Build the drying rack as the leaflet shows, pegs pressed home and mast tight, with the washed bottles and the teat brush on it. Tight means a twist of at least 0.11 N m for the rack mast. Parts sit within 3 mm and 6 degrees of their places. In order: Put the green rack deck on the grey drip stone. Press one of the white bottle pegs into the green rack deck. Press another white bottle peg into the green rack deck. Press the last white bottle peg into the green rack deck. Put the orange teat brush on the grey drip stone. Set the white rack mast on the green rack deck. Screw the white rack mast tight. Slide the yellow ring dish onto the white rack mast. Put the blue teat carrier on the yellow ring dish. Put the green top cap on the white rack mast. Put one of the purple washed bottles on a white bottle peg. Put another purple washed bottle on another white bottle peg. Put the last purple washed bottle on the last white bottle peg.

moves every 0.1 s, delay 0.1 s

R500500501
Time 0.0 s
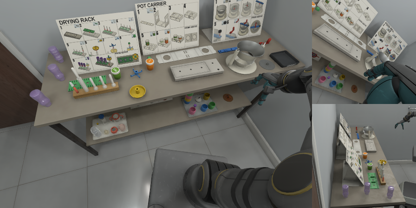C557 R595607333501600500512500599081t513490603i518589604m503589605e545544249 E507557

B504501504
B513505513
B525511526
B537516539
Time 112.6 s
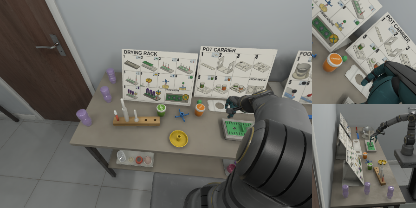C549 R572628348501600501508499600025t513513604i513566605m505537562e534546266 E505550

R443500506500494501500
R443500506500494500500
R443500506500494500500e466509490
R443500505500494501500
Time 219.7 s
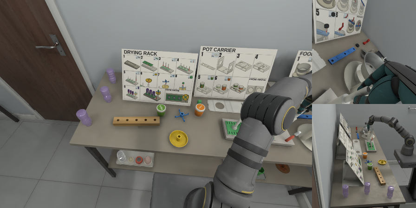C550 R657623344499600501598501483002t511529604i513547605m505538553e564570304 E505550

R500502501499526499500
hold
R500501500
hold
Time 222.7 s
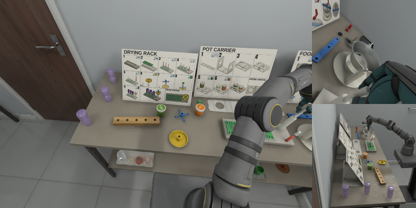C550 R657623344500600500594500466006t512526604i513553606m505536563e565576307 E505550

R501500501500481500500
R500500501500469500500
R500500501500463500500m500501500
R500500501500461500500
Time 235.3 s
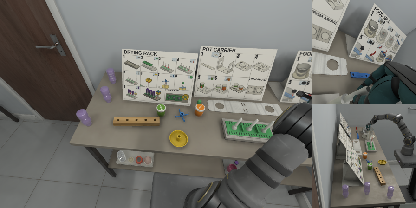C550 R656623344500600500576500565001t512529604i513548605m505538553e573561287 E505550

R500502501
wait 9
R500501501500504500500
R500502500500515500500
R499502500499527500500
R499502501499535500500
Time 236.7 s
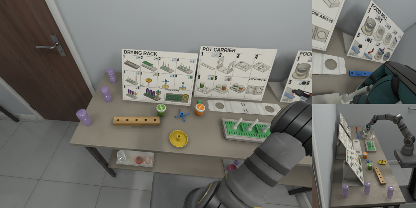C550 R656623344500600500585500553001t512529604i513548605m505538553e570561289 E505550

R500501501499530500500
R500501500500518499500
R500501500
Rt505512496
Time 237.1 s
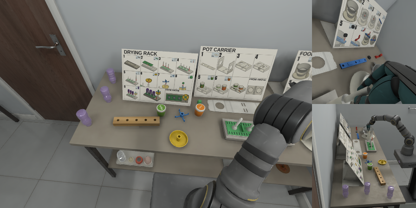C550 R656623344500600500596500530001t510529604i514548605m505538553e566563295 E505550

R500501500500501500500
hold
hold
Rt503508498i501492497
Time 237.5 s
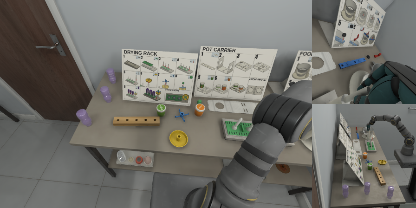C550 R656623344500600500596500529002t511529604i513549605m505538553e566563295 E505550

Rt501502499i500498499
Rt500499500i500501500
Rt500499500i500501500
Rt500498500i500502500
Rt500498500i500502500
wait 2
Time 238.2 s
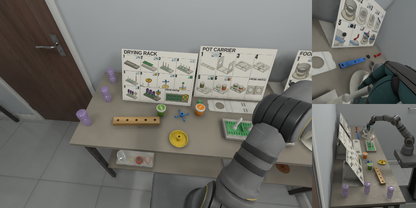C550 R656623344500600500596500529006t510526604i513552606m505538553e566563295 E505550

Rt501500500i499502500m500498503
Rt502500501m500498504
Rm500499506
Rt501500500m500500504
Rt501500500
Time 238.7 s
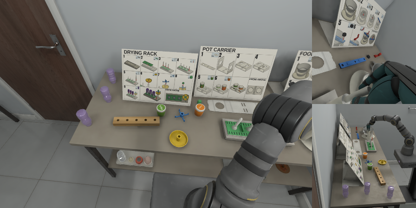C550 R656623344500600500596500529006t512526605i513554606m505536558e566563295 E505550

Ri500499500m500500503
hold
Rm500501504
hold
Rm500502504
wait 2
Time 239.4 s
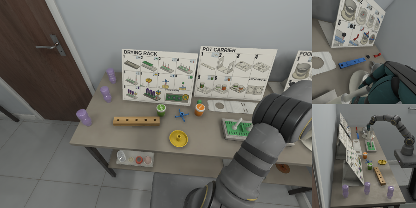C550 R656623344500600500596500529006t513526605i513553606m505537562e566563295 E505550

R500498501
R501495502
hold
hold
R500499500m500499499
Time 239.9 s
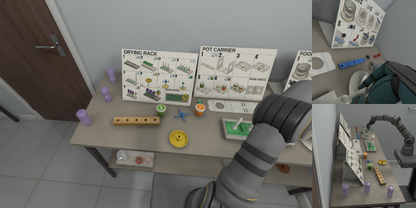C550 R656622344500600500596500529006t513526605i513553606m505537563e566563295 E505550

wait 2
Rt500506500i501494500
hold
Rt500504500i501493500
Rt500504499i500497499
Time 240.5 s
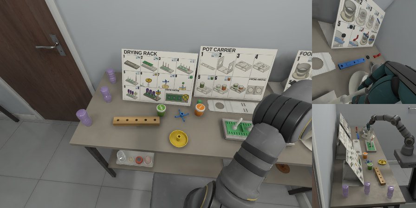C550 R656622344500600500596500529002t513528605i513549606m505536563e566563295 E505550

Rt501508497i501493497m500500499
Rt501512496i502489496m500500497
Rt501513495i502488495
Rt501513496m500500497
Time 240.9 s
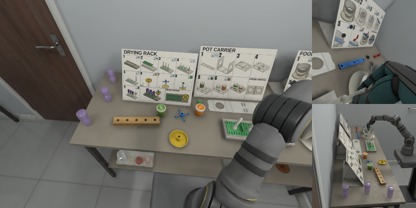C550 R656622344500600500596500529001t513529605i513548605m505537560e566563295 E505550

Rm500500497
Ri502489496
hold
Rm500500497
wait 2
Rm500500498
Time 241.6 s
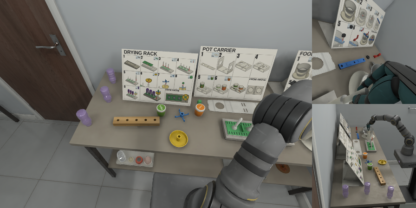C550 R656622344500600500596500529001t513529605i514548605m506537554e566563295 E505550

hold
hold
Rm500501498
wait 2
Rt501506498i501495498m500499502
Rt500496500i500504500m500499503
Rt498495500i501504500m500499503
Rt495497500i504503500m500500502
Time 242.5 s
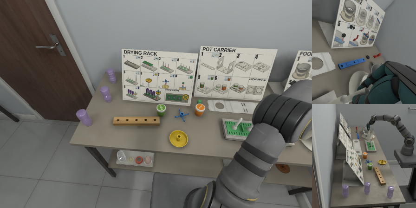C550 R656622344500600500596500529005t512526605i514551605m506537555e566563295 E505550

Rt492501500i508499500m500500502
Rt491504500i509496500m500500502
Rt494506500i506495500
Rt500508500i500493499m500500501
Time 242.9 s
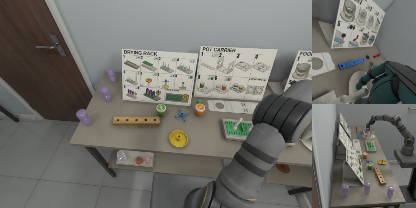C550 R656622344500600500596500529002t503528605i523548606m506537557e566563295 E505550

Rt507511499i495490497m500500501
Rt510512498i494488496
Rt511507499i496493498
Rm500500501
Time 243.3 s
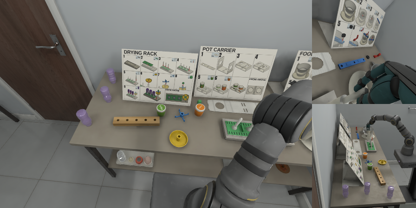C550 R656622344500600500596500529000t505532605i520544605m506537558e566563295 E505550

Rt510507498i497493497
Rt510509497i497492496
Ri497491496
Rt510511496
